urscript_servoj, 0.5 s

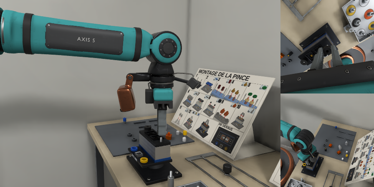R joints 17 -4 100 0 84 -165, 595 -165 140, 0 -1 -100, -53 -85 1, 21. Camera 221 -653 364, 52 83 -19, 85 -53 -1
servoj([0.2970, -0.0671, 1.7396, -0.0077, 1.4626, -2.8772])
rq_move(205)

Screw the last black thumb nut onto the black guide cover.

servoj([0.3010, -0.0645, 1.7645, 0.0028, 1.4415, -2.8826])
rq_move(254)
